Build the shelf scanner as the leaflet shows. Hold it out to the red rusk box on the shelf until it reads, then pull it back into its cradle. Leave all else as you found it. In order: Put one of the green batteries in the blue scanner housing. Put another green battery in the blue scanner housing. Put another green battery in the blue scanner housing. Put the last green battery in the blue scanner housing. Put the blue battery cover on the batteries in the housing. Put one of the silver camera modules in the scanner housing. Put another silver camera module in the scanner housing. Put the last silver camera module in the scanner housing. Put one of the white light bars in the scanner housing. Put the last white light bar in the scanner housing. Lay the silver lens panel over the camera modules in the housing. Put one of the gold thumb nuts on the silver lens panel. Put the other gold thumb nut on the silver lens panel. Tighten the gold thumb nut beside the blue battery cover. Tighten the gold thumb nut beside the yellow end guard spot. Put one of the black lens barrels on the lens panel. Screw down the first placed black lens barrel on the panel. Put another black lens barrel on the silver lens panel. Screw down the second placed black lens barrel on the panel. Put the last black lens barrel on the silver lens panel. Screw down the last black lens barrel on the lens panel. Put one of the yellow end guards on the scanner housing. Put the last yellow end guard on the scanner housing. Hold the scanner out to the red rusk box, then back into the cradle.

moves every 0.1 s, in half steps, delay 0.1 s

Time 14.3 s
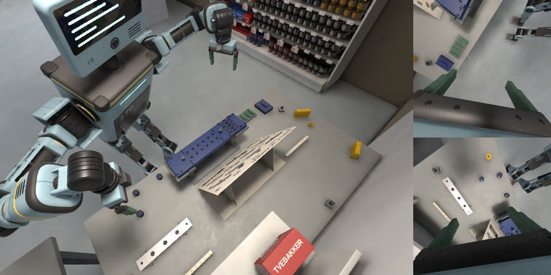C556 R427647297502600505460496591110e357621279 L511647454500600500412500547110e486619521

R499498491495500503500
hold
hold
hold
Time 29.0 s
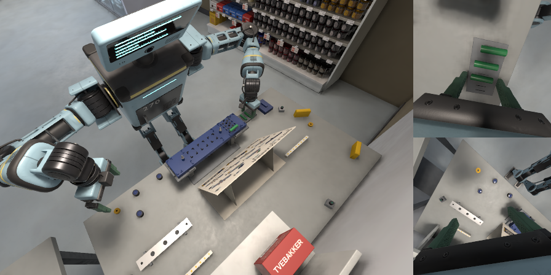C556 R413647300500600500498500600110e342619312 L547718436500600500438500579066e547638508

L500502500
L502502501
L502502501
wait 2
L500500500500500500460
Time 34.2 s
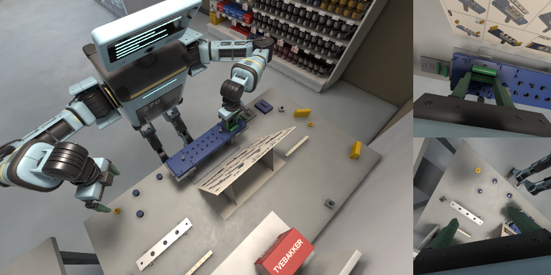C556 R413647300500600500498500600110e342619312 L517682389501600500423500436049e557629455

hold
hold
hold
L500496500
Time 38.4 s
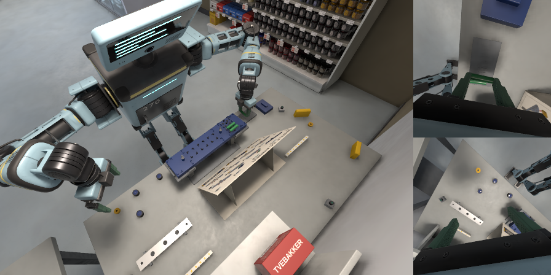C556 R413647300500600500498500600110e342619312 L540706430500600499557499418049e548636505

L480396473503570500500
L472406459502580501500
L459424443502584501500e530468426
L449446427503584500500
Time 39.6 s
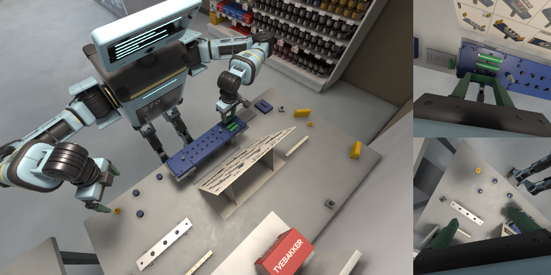C556 R413647300500600500498500600110e342619312 L514677394500600501424501435049e557625458

hold
L500500500
hold
L501504498
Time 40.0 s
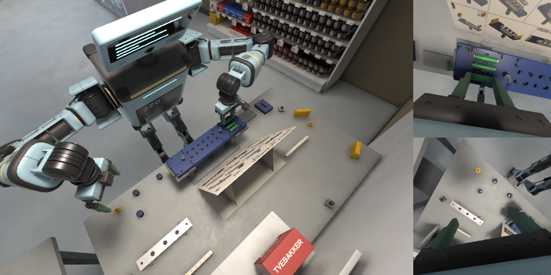C556 R413647300500600500498500600110e342619312 L513678393500600500423500436049e557625457

L503510500
L503514500
L501514498
L501514498
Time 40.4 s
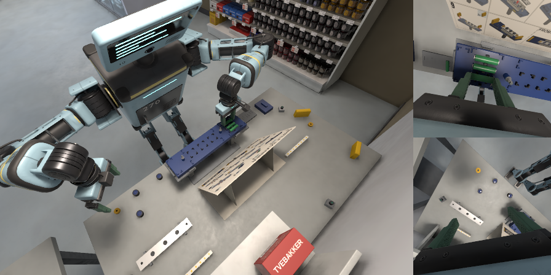C556 R413647300500600500498500600110e342619312 L514680393500600500423500436049e557626457

L500512500
L500508500
hold
hold
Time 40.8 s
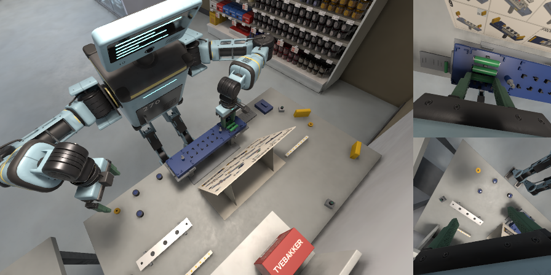C556 R413647300500600500498500600110e342619312 L514682393500600500423500436049e557628457

L500508500
L500514500
L500518500
L500520500
L500512500
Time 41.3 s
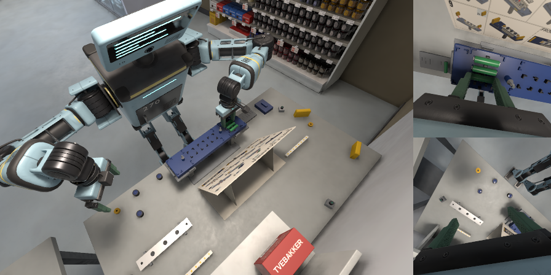C556 R413647300500600500498500600110e342619312 L514682393500600500423500436049e557628457

L500502500
L500500500500502500500
hold
hold
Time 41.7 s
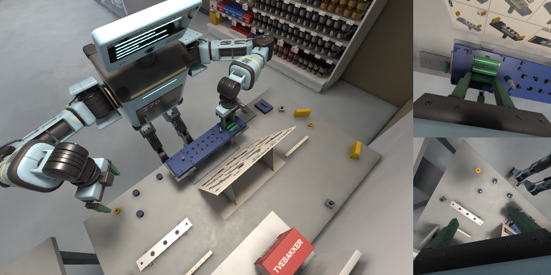C556 R413647300500600500498500600110e342619312 L514682393500600500423500436049e557628457

hold
L500500500500500500517
hold
hold
hold
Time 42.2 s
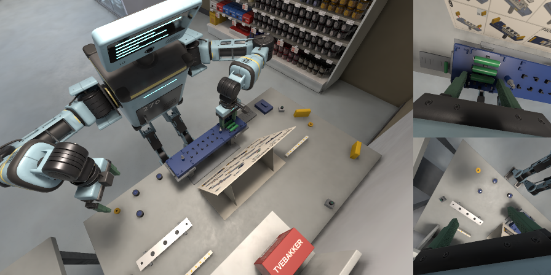C556 R413647300500600500498500600110e342619312 L514682393500600500423500436066e557628457

L500486500
L500462500
L511456527500478500500
L535470578500436500500
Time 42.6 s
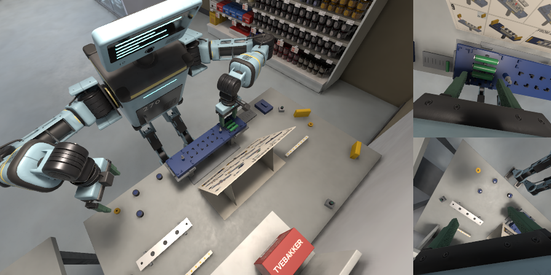C556 R413647300500600500498500600110e342619312 L514677394500600500424500435066e557626457

L548490609500408500500e499498631
L546506611500404500500e489506639
L539526594499406502500
L533550576500406500500
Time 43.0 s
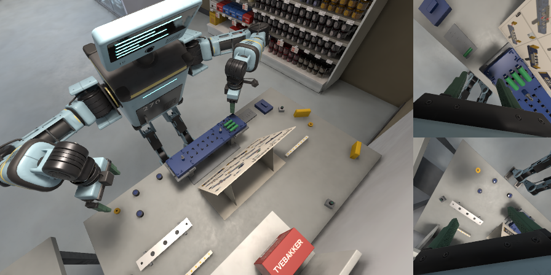C556 R413646300500600500497500600110e342619312 L523676415500600499480499402066e556626481

L525574557500406500500
L518594538500406500500
L512602526500418500500
L507596516500436500500
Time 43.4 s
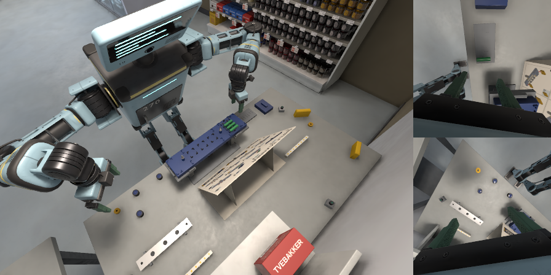C556 R413647300500600500498500600110e342619312 L528693426500600500548500412066e551633499

L504578511500458500500
L502554504500480500500
L502530501e503498497
L500512500500498500500e501498498
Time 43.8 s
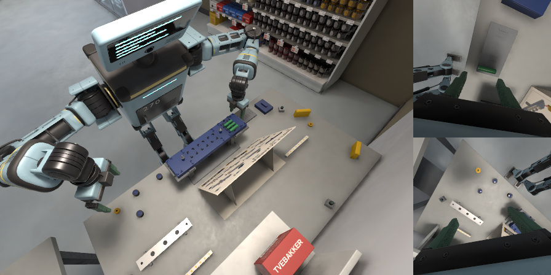C556 R413647300500600500498500600110e342619312 L529709428500600501569500428066e551638500

hold
hold
L500500500
L506506499500502500500
L514518496500506500500
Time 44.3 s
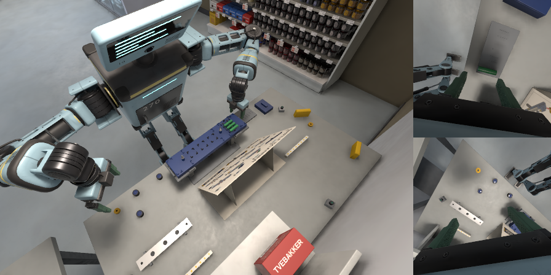C556 R413647300500600500497500600110e342619312 L529709428500600500570500428066e551638500

L518530494500506500500
L514534496500504500500
L508532499
L503524500
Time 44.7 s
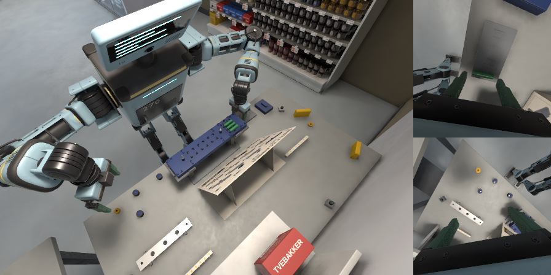C556 R413647300500600500498500600110e342619312 L532715428500600500567500426066e551639499

L501516498
hold
hold
hold
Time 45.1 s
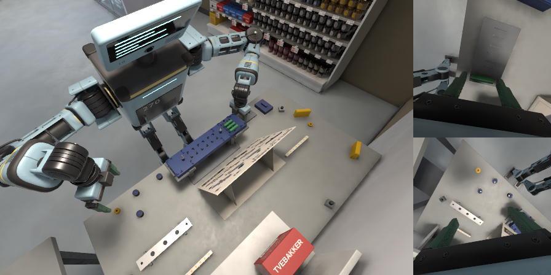C556 R413647300500600500498500600110e342619312 L533719427500600501567500426066e551640498

L500498500
L502498501
L502498501
L500498500
L500500500500502500500
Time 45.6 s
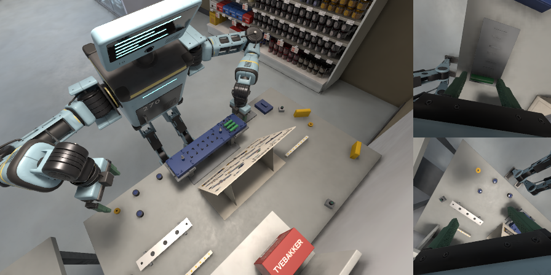C556 R413647300500600500498500600110e342619312 L533718428500600500567500426066e551640498

L500500500
hold
L500500500500500500460
L500500500500500500460
